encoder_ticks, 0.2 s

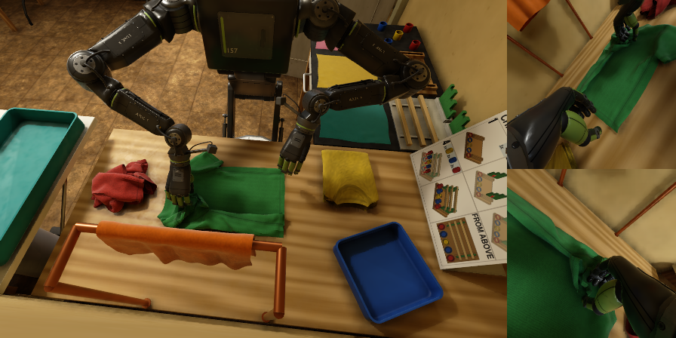R joints 81 42 -113 108 32 -59 91, 491 -158 22, -1 0 -100, 100 0 -1, 27, tips 15 26 124, 21 68 125, 4 67 126, -13 68 121, -28 70 109. L joints 55 63 -77 137 37 -64 55, 371 161 92, 0 0 -100, -91 42 0, 28, tips 15 -25 124, 21 -68 125, 4 -68 125, -12 -69 122, -28 -71 109. Torso joints 434. Base. Camera 837 92 812, -51 -5 -86, -10 100 0
2967,2528,768,3281,2411,1374,3084,27,15,26,124,21,68,125,4,67,126,-13,68,121,-28,70,109,2674,2764,1171,3605,2464,1314,2669,28,15,-25,124,21,-68,125,4,-68,125,-12,-69,122,-28,-71,109,434,0,0,2048

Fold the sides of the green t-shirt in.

2967,2528,768,3282,2411,1374,3084,20,16,34,122,21,65,125,4,65,125,-13,62,121,-27,64,109,2674,2764,1171,3605,2464,1314,2669,28,15,-25,124,21,-69,125,4,-69,125,-12,-69,121,-27,-71,109,434,0,0,2048
